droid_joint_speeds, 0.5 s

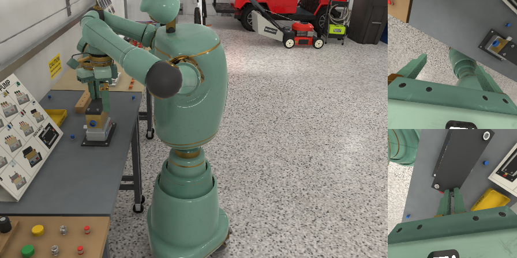R joints 119 21 -103 113 -103 93 -57, 395 -42 1007, 0 0 -100, 88 47 0, 9. L joints 141 65 -104 128 -103 122 -156, 350 271 1122, 0 0 -100, 5 -100 0, 110. Torso joints 294. Base. Camera 331 1276 1567, -24 -84 -49, -97 25 4

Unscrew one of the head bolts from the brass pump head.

[0.07, -0.01, -0.07, 0.01, 0.07, -0.09, -1.48, 0.94, 0.00, 0.00, 0.00, 0.00, 0.00, 0.00, 0.00, 0.00, 0.000, 0.000, 0.000, 0.000]
